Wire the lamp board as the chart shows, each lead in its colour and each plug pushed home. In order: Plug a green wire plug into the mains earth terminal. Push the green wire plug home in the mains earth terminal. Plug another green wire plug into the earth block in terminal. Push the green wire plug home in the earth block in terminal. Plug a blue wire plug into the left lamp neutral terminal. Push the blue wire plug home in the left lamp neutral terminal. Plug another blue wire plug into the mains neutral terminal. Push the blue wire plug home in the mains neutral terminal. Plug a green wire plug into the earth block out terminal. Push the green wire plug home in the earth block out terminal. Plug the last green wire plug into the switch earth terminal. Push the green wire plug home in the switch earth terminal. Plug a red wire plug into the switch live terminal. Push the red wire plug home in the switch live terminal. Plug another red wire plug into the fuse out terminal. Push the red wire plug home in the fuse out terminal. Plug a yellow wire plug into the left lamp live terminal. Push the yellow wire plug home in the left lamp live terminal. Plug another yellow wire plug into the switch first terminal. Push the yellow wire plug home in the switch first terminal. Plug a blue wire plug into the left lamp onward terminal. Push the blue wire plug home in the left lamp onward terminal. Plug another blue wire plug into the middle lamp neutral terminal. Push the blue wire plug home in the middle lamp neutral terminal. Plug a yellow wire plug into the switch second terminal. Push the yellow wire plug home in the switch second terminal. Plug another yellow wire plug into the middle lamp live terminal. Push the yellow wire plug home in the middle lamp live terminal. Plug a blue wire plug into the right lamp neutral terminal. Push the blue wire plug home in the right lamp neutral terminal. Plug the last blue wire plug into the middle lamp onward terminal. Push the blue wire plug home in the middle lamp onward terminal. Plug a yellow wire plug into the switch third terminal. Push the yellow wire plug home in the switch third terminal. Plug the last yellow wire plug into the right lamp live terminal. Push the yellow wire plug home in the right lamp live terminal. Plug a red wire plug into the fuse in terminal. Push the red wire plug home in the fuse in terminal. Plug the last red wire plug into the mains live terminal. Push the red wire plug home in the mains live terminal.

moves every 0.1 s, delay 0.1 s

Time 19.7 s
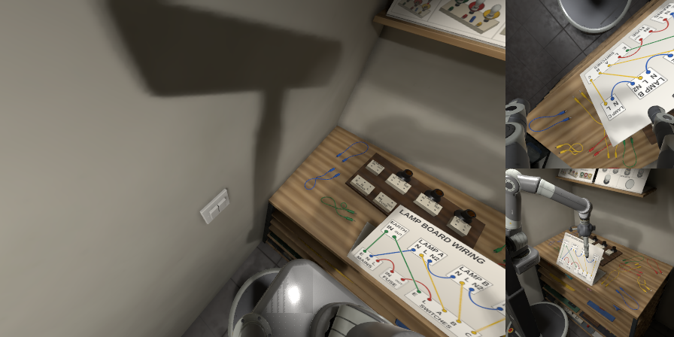C557 R666632242500600500483500599152t500407676i530625657m500590678r470625657e575525228 E535557

E357495
E376495
E404496
E437498
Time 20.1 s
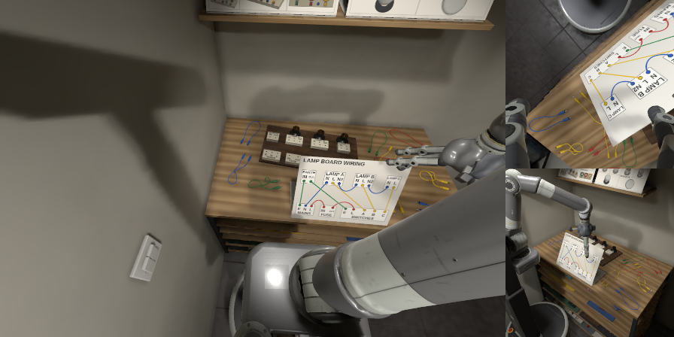C555 R625632340500600500426500567152t500407676i530625657m500590678r470625657e562526274 E497555

hold
hold
hold
hold
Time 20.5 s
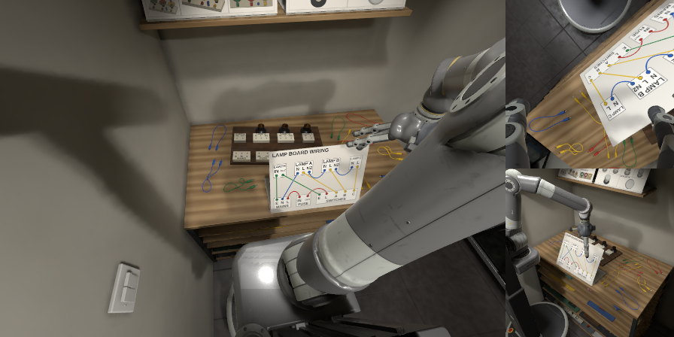C555 R613632353500600500419500558152t500407676i530625657m500590678r470625657e557526280 E491555

hold
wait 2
R488500501t500508500m500492500
R475500503501501500500t500512500m500488500
R463499507501502500500t500511500m500489500
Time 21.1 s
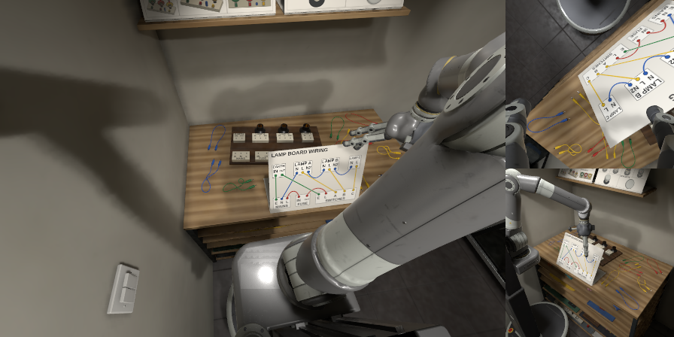C555 R608632354500600500419500558151t500412677i530625657m500585679r470625657e556525280 E491555

R455499511501502500500t500509499m500490499
R450499515501503500500t500508499m500489499
R447499519502503500500t500507500m500489500
R446499523502503501500t500507500m500488500
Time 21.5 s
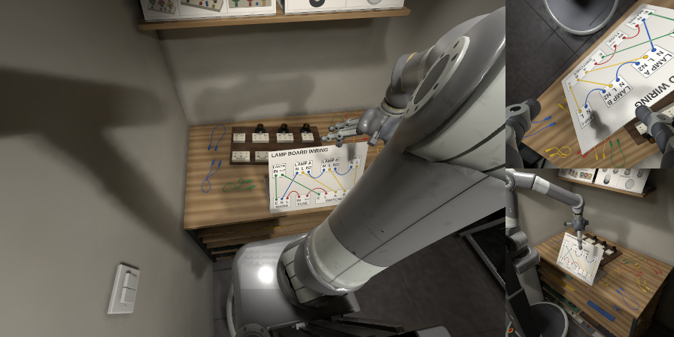C555 R586632361501600503422499562121t500425676i530625657m500569678r470625657e543523278 E491555

R447501526502504501500t500507500m500487500
R449501529502504500500t500507500m500488500
R449499530502503500500t500508499m500488500
R449498530502504501500t500508500m500488499
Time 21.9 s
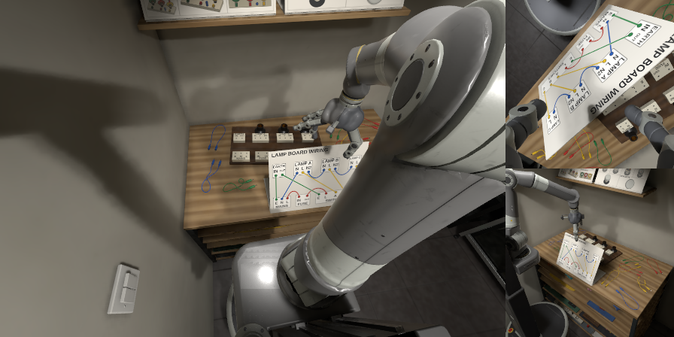C555 R565632371501600505425498566102t500431676i530625657m500556678r470625657e541523280 E491555

R450498530503504501500t500509500m500488495
R451498530503504501500t500509500m500488489e512504517
R450499530503504500500t500510500m500487484e514506521
R450500530503504500500t500510500m500489487
